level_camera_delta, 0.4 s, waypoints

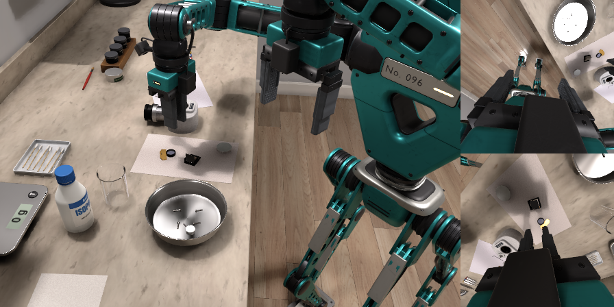R -102 498 721, 0 100 -1, -51 -1 -86, 22. L 106 337 523, 0 100 0, -66 0 75, 94. Camera 595, 2 63 77, 100 -3 0

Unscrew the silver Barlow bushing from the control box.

R481502582501595500500 L500500500
